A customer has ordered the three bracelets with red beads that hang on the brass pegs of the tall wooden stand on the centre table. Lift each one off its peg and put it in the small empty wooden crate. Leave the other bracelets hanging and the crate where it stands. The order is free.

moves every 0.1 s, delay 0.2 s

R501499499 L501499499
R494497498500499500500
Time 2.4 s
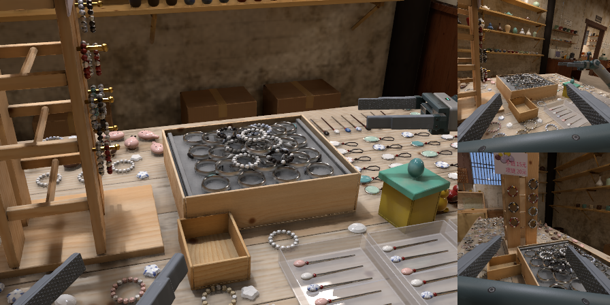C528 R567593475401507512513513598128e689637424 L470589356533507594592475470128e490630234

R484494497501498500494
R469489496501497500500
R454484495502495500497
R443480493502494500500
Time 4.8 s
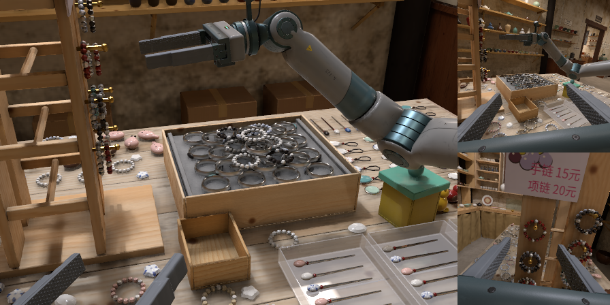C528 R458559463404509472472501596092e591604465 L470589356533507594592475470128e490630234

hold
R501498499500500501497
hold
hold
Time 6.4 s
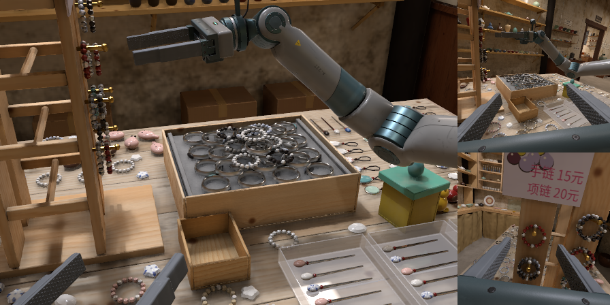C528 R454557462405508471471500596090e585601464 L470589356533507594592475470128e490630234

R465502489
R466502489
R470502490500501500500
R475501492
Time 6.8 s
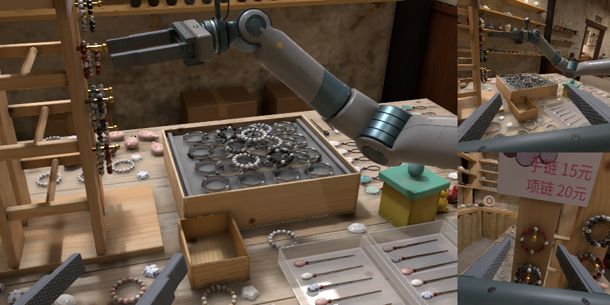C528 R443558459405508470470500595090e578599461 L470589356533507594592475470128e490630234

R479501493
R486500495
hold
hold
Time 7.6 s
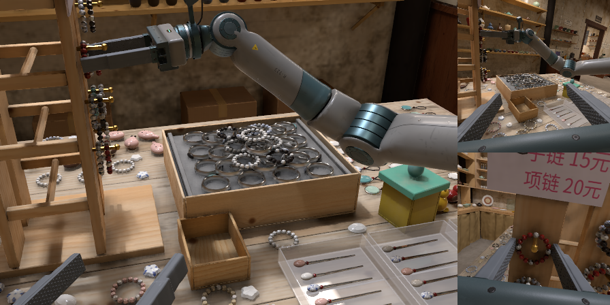C528 R433559456405509471471500596071e568597456 L470589356533507594592475470128e490630234

R501499500500500500495
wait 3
R507492501
R514486503
R529485507
R541492510500500499500
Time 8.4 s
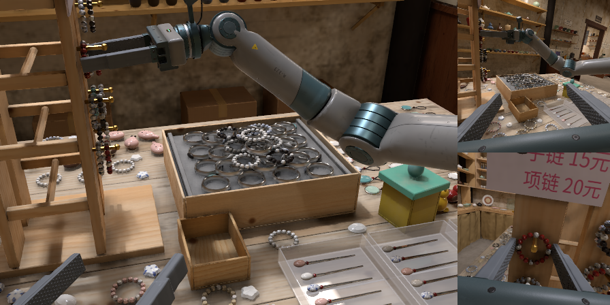C528 R433559456405509471471500596071e568596456 L470589356533507594592475470128e490630234

R551505510501500496500
R554520507502499492500e542512519
R548537499504499486500e539509516
R540552491506499481500
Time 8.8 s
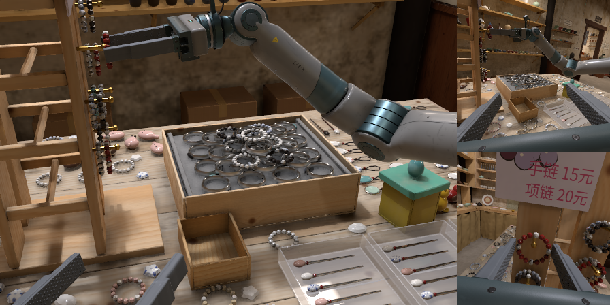C528 R445556459405510472472500596071e578597462 L470589356533507594592475470128e490630234

R533560486507499477500
R531563485507499476500
R531563485507500475500
R531563485507500475500
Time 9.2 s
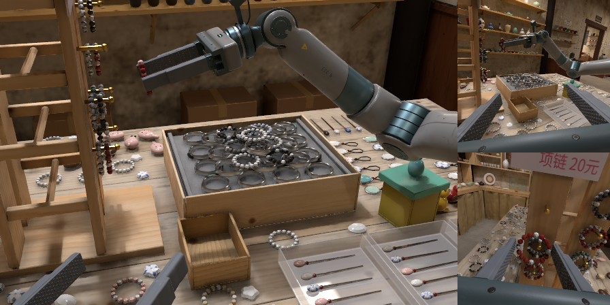C528 R460572457409530473471500596071e591600467 L470589356533507594592475470128e490629234

R532562484507500475500
R532561485507499476500
R532561485507499476500
R533560486507500476500
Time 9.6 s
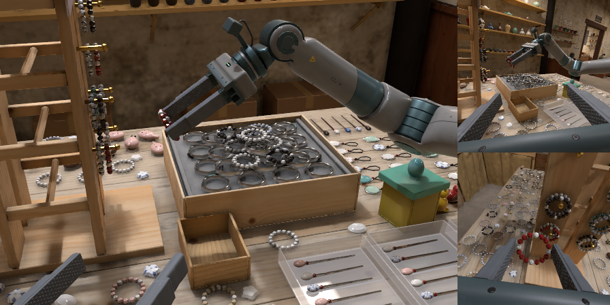C528 R470594452421557477472500596071e597598470 L470589356533507594592475470128e490630234

R533559486507500476500
R532556487507500477500
R527547488506500480500
R521535492505500485500
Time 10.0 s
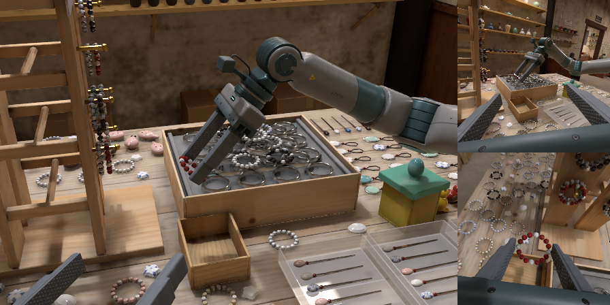C528 R482618447443580483471500596071e597598470 L470589356533507594592475470128e490629234

R513519495503500491500
R506508497
hold
hold
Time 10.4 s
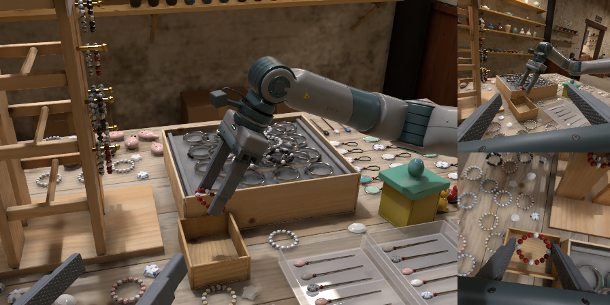C528 R489629444457589487471500596071e596599469 L470589356533507594592475470128e490629234

hold
R501499500
R501501500
R501510500
R500523499500501500500
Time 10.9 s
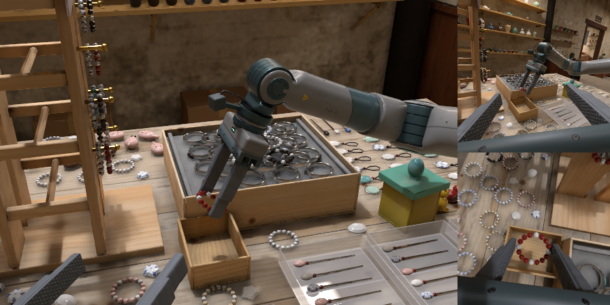C528 R489630444458590488471500596071e595599469 L470589356533507594592475470128e490629234

R500541499500502500500
R499555499500503500500
R499560499
R498556499500502501500
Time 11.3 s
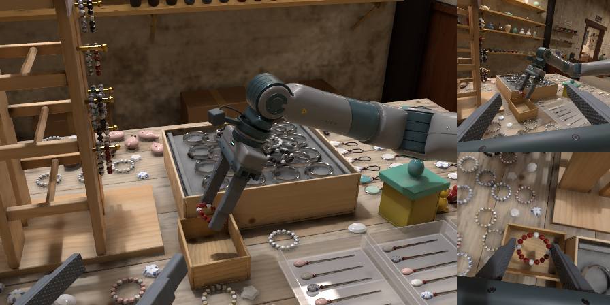C528 R489639444458590488472500596071e596602468 L470589356533507594592475470128e490629234

R499544499
R499531500
R500516500
hold
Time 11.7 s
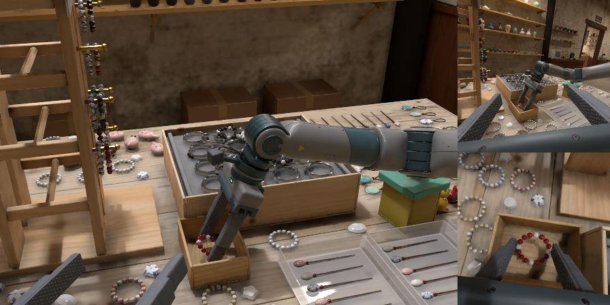C528 R488659444457590489475500597071e599612464 L470589356533507594592475470128e490629234

R502503500500500499504
hold
hold
hold
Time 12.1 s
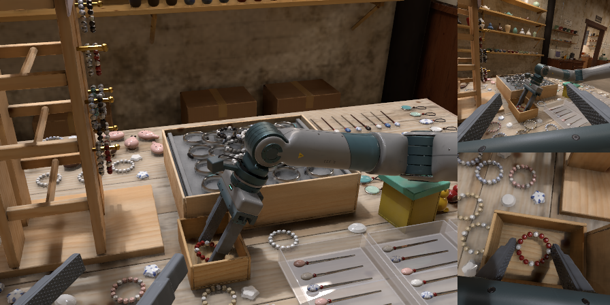C528 R487660444457590489475500597071e599613464 L470589356533507594592475470128e490629234

hold
R501500500
hold
hold
R501500500500500500514
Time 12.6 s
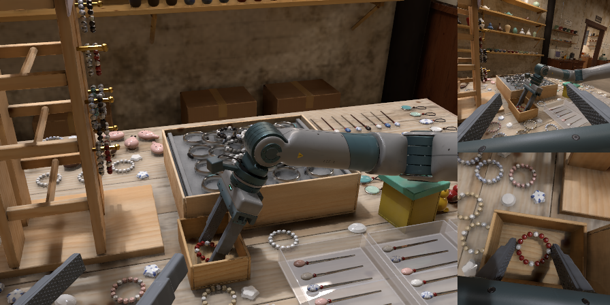C528 R488660444458590489475500597070e599613464 L470589356533507594592475470128e490630234

R501500500500500500512
hold
hold
R501498499
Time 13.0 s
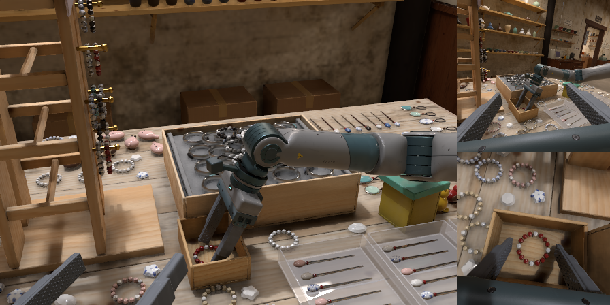C528 R488661444458590489475500597082e599613464 L470589356533507594592475470128e490630234

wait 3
R501488500
R502475500
R502456500
R502442501
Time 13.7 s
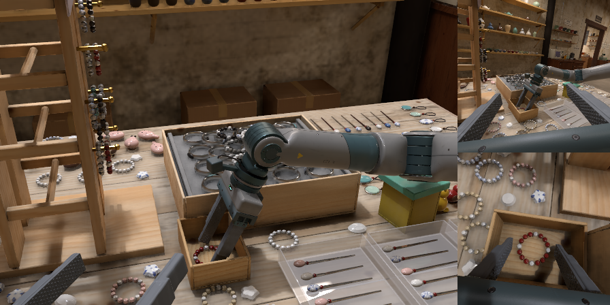C528 R488660444458590489475500597082e599613464 L470589356533507594592475470128e490629234

R501433502500500501500
R499430505500500502500
R494430510501499505500e490474507
R488431517501498509504
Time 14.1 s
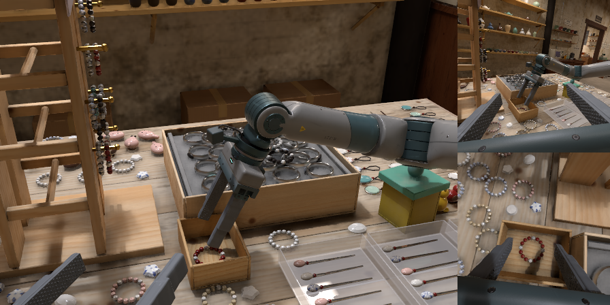C528 R488643444457590489475500597082e597605467 L470589356533507594592475470128e490629234

R480435525502497514500
R473439533502496518500
R468444539503496521500
R466448543503495523500
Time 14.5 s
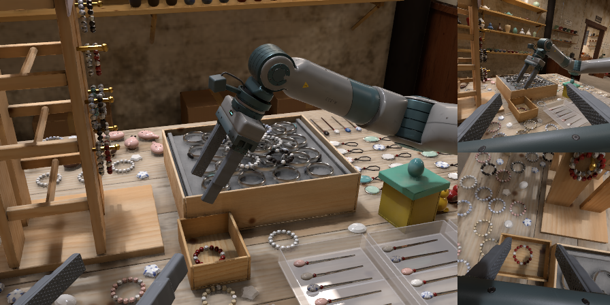C528 R484619449449586489473496596086e595596470 L470589356533507594592475470128e490630234

R464449544503495524500
R464449544503495525500
R464448544503496525504
R464448544503496525500
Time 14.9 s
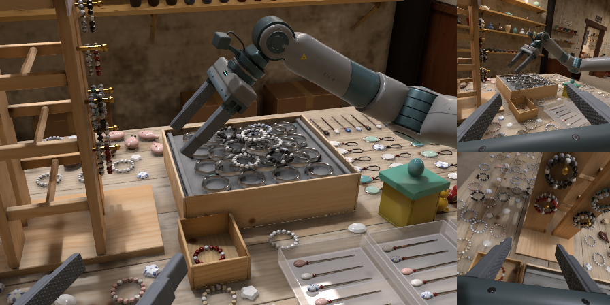C528 R471598465428568487469485594086e594592471 L470589356533507594592475470128e490630234

R465448544504496525500
R465449544504496525500
R463450542503496524500
R462454538503496523500
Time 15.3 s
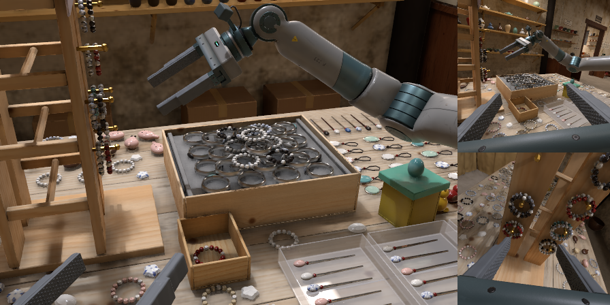C528 R459583479414548485469474592090e590591470 L470589356533507594592475470128e490630234

R463467526502498517500
R468482513502499511500
R479493504
hold
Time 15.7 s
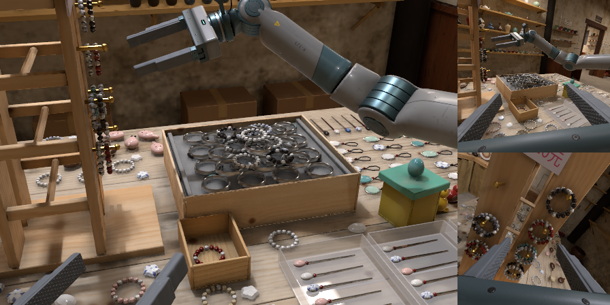C528 R447568492405525481472464589090e577585465 L470589356533507594592475470128e490630234

hold
hold
hold
hold
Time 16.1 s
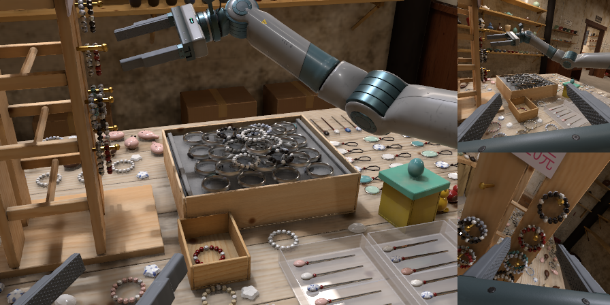C528 R441566494404521481474462589090e572583462 L470589356533507594592475470128e490630234

hold
hold
R501499498
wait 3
R494502497
R487504495
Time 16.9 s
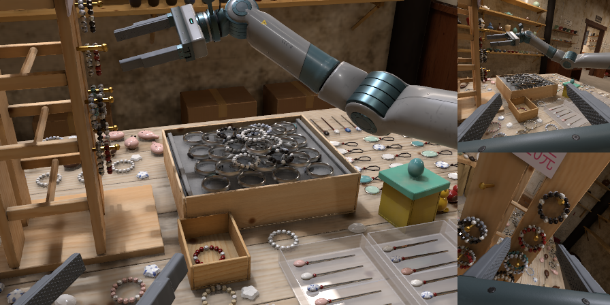C528 R441566493404521481474462589090e572583462 L470589356533507594592475470128e490630234

R482506493
R481506493
R482505494
R484503496
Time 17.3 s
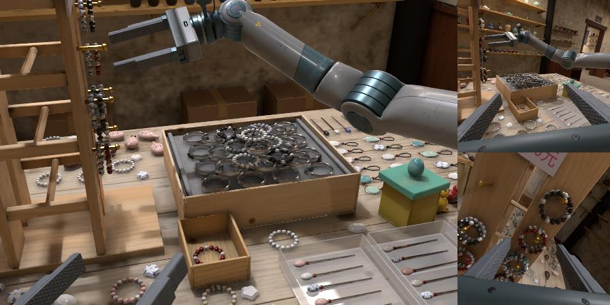C528 R437568492404521481474462589090e568582460 L470589356533507594592475470128e490630234

R486501496
R488501497500501500500
R492501497
hold
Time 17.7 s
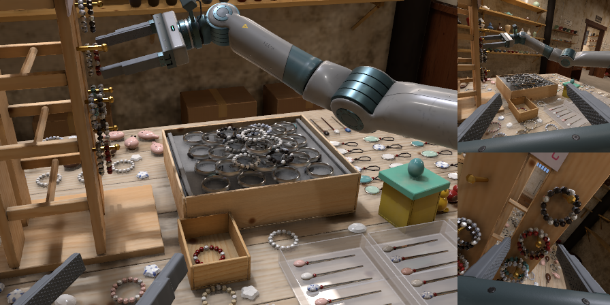C528 R430570490404521481474462589090e561578455 L470589356533507594592475470128e490630234

hold
hold
R502499499500500500476
hold
hold
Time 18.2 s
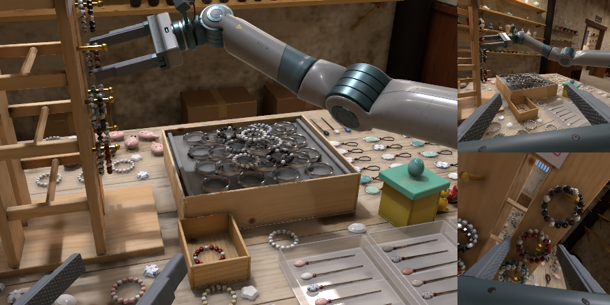C528 R428570490404521481474462589090e560577455 L470589356533507594592475470128e490630234

hold
hold
hold
hold
R502499499500500500495
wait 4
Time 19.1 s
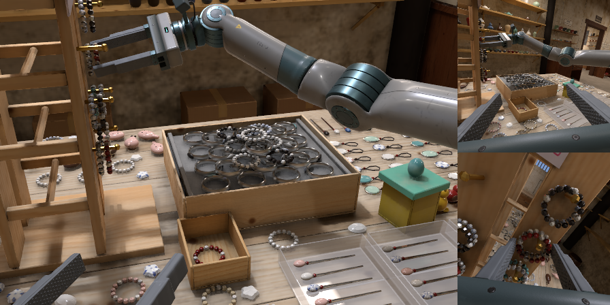C528 R428570490404521481474462589070e560577455 L470589356533507594592475470128e490630234

hold
hold
R503499499
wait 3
R505493500
R509488501
R519486503
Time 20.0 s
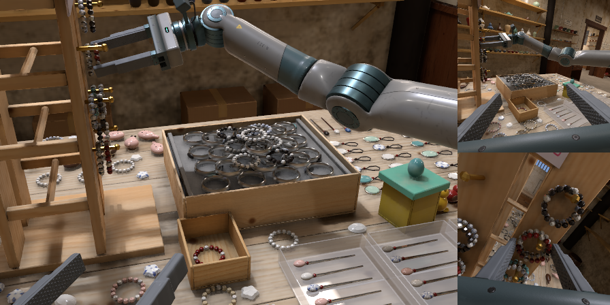C528 R428570490404521481474462589070e560577455 L470589356533507594592475470128e490630234

R529490506
R542496509
R551502507499500498500e541527522
R552516495499501493500
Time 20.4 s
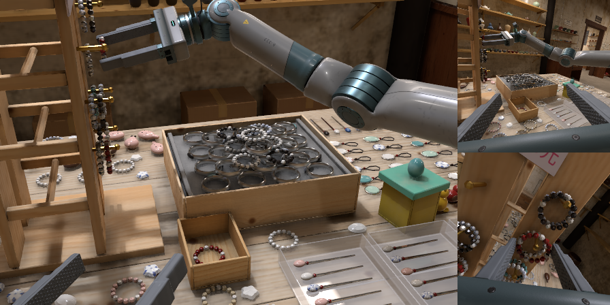C528 R433567491404522482474462589070e565579458 L470589356533507594592475470128e490630234

R547529481498502487500
R540541468498503482500
R535547462497503479500
R533550459497503478500
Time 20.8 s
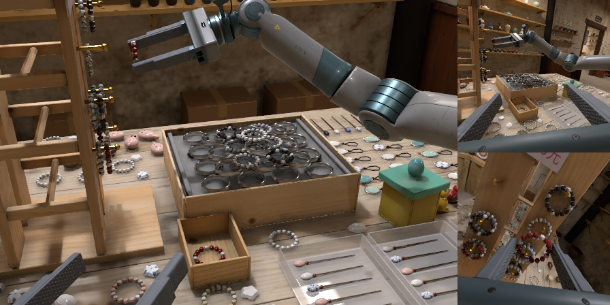C528 R450571491405528483474465590070e581589466 L470589356533507594592475470128e490630234

R533551459497504478500
R534551459497504478500
R534550459497504477500
R534550459497504477500
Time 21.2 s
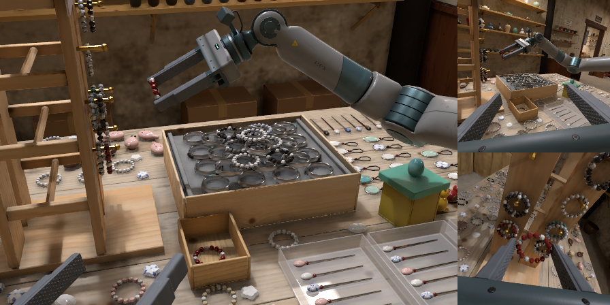C528 R463590476416552487471476592070e595593471 L470589356533507594592475470128e490630234

R534550459497504477500e500506498
R534550458497504477500
R534548459497504477500
R534547459498504478500
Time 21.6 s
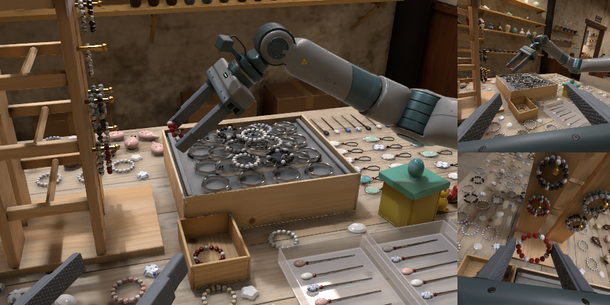C528 R474608462432572489471486595070e597595471 L470589356533507594592475470128e490630234

R533544461498504479500
R528537467498503482500
R521527476498502486500
R513516486
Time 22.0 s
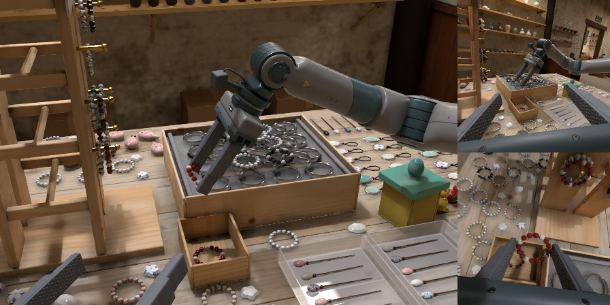C528 R484622450449585490473495596070e596597470 L470589356533507594592475470128e490630234

hold
hold
R501499499
hold
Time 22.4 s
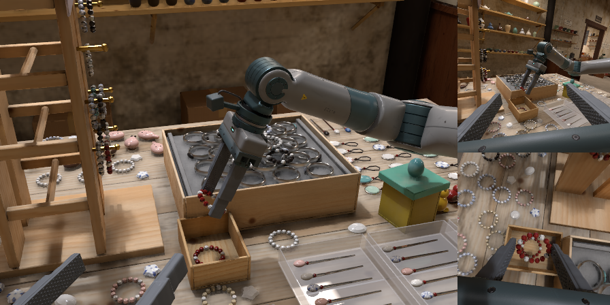C528 R489630444460591490474500597070e594599469 L470589356533507594592475470128e490630234

hold
R501499500500501500500
R501500500
R501509500
R501521499
R501539500
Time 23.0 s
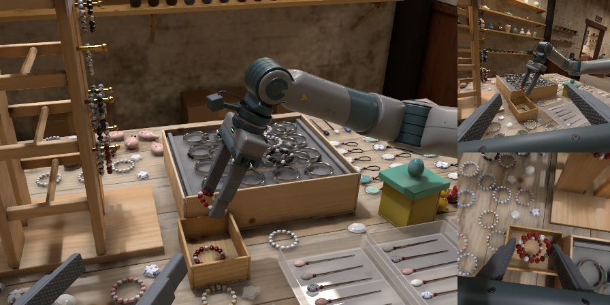C528 R490630444460591490475500597070e594599469 L470589356533507594592475470128e490629234

R501551501
R500556501
R499551500
R498539499
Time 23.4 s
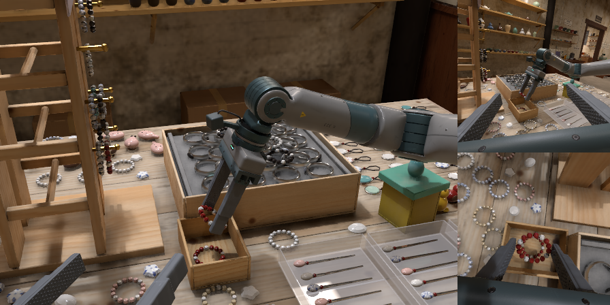C528 R489641444460591490475500597070e596604467 L470589356533507594592475470128e490630234

R497527499
R498514499
hold
hold
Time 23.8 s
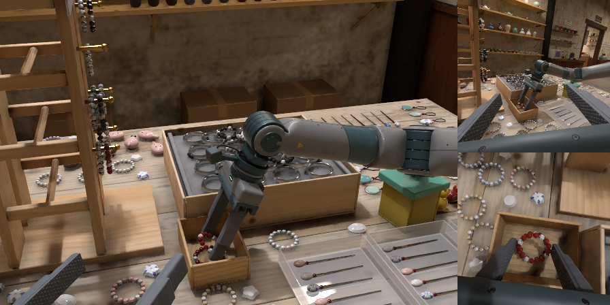C528 R488656444460591489475500597070e598611465 L470589356533507594592475470128e490629234

hold
R501499499500499500500
hold
hold
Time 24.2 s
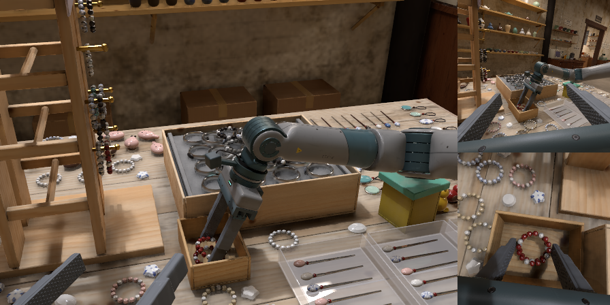C528 R488658444460591490475500597070e598611464 L470589356533507594592475470128e490630234

hold
R500499500
R500499500500500500514
R500499500500500500512
R501499500
hold
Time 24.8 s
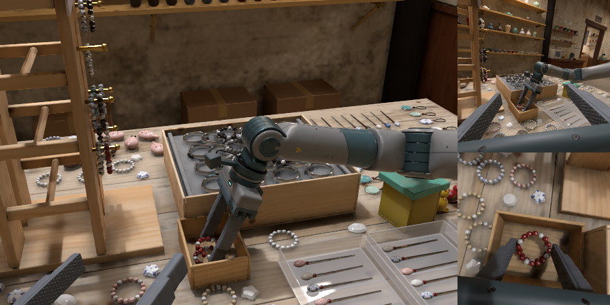C528 R488658444460591489474500597081e598611464 L470589356533507594592475470128e490630234

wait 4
R500499500
hold
hold
hold
R501489500
R501478500
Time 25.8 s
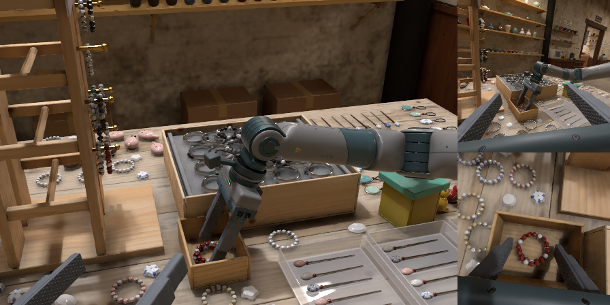C528 R488658444460591489474500597082e598611464 L470589356533507594592475470128e490630234

R502460500
R502447500500500501500
R500437501500500502500
R496435503499500504505
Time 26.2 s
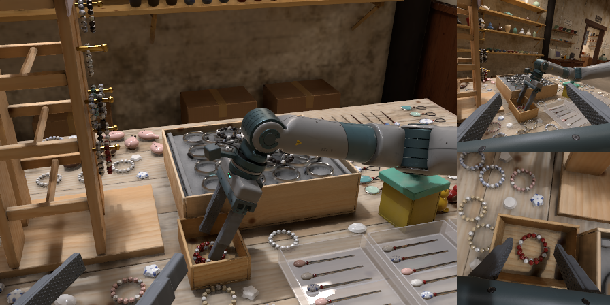C528 R488652444460591489474500597082e597609465 L470589356533507594592475470128e490630234

R486436507498500508500
R475440511496500513500
R466450515495500518500
R462459517494499521500
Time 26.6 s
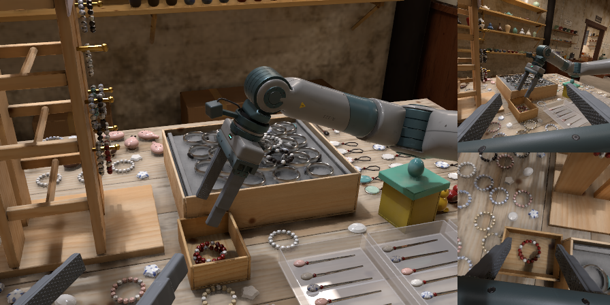C528 R486630445456589489475500597087e595600468 L470589356533507594592475470128e490630234

R460468518494499523500
R459474518494500523505
R458478517494500523500
R457479517494500523500
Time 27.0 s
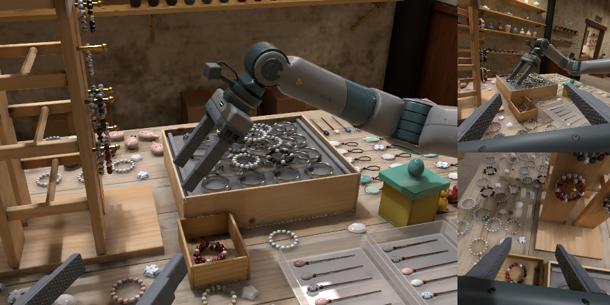C528 R474615451437576483474500596087e593598468 L470589356533507594592475470128e490630234

R456481517495500523500
R456483515495501522500
R461490509496501517500
R468498503498501511503
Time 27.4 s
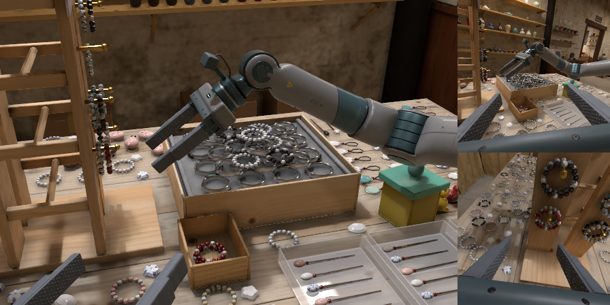C528 R457607457418553477473500596092e589605464 L470589356533507594592475470128e490629234

R481501499
R491501498
R498499499500500501495
hold
